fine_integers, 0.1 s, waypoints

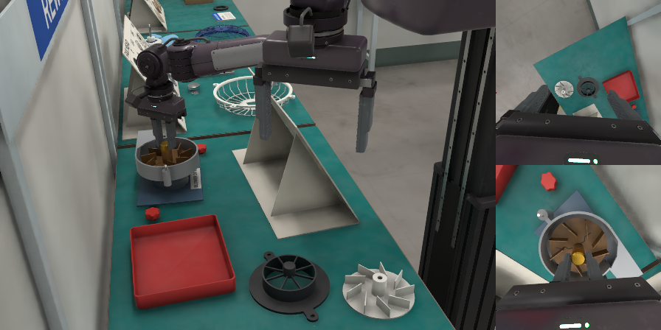R 477 -406 898, 0 0 -100, 73 -68 0, 26. L 344 236 1208, 0 0 -100, 82 -57 0, 110. Base. Camera 562 796 1514, -20 -84 -50, -97 26 -4
47740,-40639,89849,28823,12483,37,2594,34410,23640,120782,27858,14514,8,11000,0,0,0

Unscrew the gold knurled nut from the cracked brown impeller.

47681,-40518,89819,27013,16051,22,26,34433,23665,120771,27860,14517,50,11000,23,13,11
